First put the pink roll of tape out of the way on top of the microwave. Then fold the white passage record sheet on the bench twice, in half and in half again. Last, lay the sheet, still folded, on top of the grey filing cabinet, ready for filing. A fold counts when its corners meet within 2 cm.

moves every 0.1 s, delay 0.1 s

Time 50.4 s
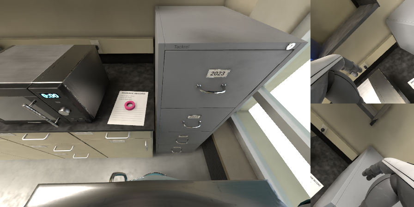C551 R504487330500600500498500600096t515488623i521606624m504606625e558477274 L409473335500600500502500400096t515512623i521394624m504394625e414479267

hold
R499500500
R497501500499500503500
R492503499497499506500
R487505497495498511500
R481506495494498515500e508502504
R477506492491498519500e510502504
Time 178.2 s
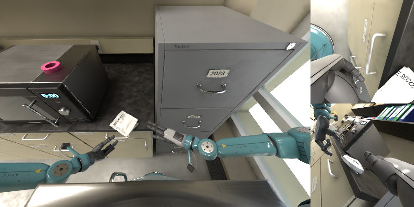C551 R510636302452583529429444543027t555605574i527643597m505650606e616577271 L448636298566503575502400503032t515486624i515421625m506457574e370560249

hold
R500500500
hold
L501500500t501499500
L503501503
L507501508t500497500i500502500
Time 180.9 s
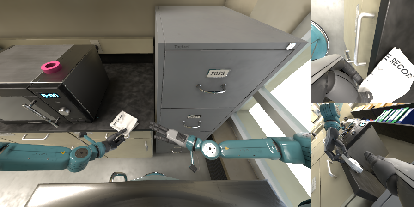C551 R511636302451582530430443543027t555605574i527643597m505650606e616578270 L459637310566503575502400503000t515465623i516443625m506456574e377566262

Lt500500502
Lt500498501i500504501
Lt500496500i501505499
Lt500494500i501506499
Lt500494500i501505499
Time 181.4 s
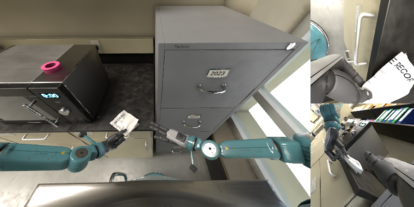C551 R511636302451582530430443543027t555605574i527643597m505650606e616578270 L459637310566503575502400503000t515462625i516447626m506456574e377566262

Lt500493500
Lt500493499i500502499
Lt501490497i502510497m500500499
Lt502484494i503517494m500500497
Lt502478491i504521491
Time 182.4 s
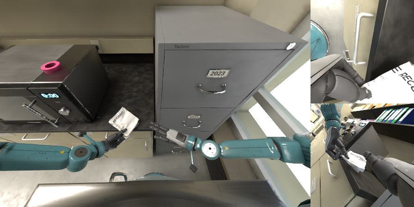C551 R511636302451582530430443543027t555605574i527643597m505650606e616578270 L459635310566503575502400503000t515460625i516447626m506456569e376564262

L500479510m500500497e497484505
L500477513m500500497
L500476514m500500497
L500478513m500500497
L500483510m500499498
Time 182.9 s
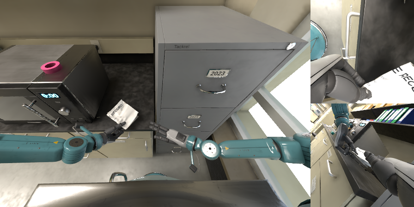C551 R511636302451582530430443543027t555605574i527643597m505650606e616578270 L459623316566504575502400503000t515460625i516447626m506456565e374556264

L500490506
L500495503m500499499
hold
hold
hold
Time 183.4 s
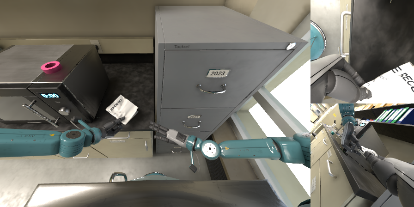C551 R511636302451582530430443543027t555605574i527643597m505650606e616578270 L459619318566503575502400503000t515460625i516447626m506455563e374554264

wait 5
L500497502500499498500
L499494505500498497500
L499487510501495494500
L499481515501493491500
L499475519501491488500
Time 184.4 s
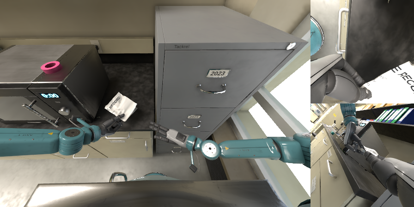C551 R511636302451582530430443543027t555605574i527643597m505650606e616578270 L459615322562499579495400502000t515460625i516447626m506455563e374553264

L499471522501489485500
L499469523501488485500
L499468523502488485500
L500467522502488485500
L500467520502489484500
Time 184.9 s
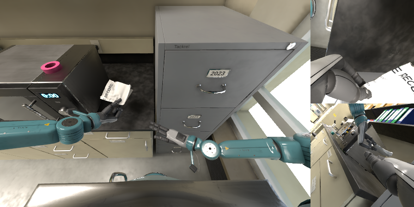C551 R511636302451582530430443543027t555605574i527643597m505650606e616578270 L457599334542483589470405496000t515460625i516447626m506455563e373553263

L499467518501490484500
L499469515500491484500
L500471512500492483500
L500473510499494481500
L500474509499495481500e500497501
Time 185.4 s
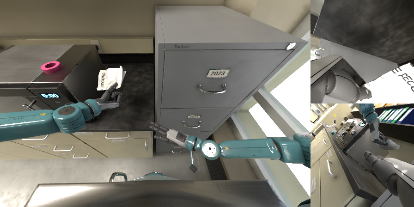C551 R511636302451582530430443543027t555605574i527643597m505650606e616578270 L456581343518473595441420488000t515460625i516447626m506455563e374553264

L500474508499496481500
L501473507499496482500
L500473506498496482500
L500473505498496481500
L500472505499495481500
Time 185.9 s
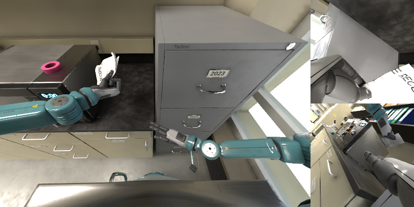C551 R511636302451582530430443543027t555605574i527643597m505650606e616578270 L456568346502473596420441485000t515460625i516447626m506455563e374552265

L500472505499495482500
L500473505499496482500
L500473505499496481500
L501472505498495481500
L501472505498495481500
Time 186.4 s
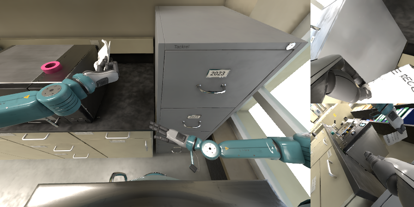C551 R511636302451582530430443543027t555605574i527643597m505650606e616578270 L455552349484479596406474478000t515460625i516447626m506455563e376552268

L501473505499496482500
L502473505499496482500e507497512
L502473505499495481500e507496514
L502473505499496481500
L502473505498497482500
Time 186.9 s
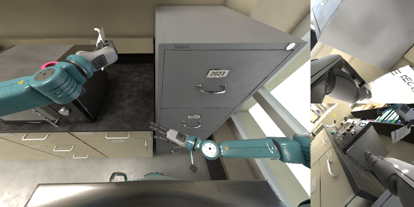C551 R511636302451582530430443543027t555605574i527643597m505650606e616578270 L455539352471488595404504472000t514460625i516447626m506455563e378551273

L502472505498498482500
L502473505497499481500
L502473505497500481500
L503473505497500481500
L503474505498500481500
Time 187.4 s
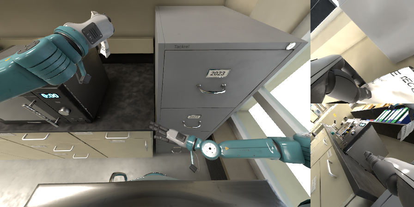C551 R511636302451582530430443543027t555605574i527643597m505650606e616578270 L456525354468504595412534468000t514460625i516447626m506455563e383549279

L503474505498500481500
L504474505497500481500
L504475504497500481500e513491513
L505476504498500481500
L506477504498500481500
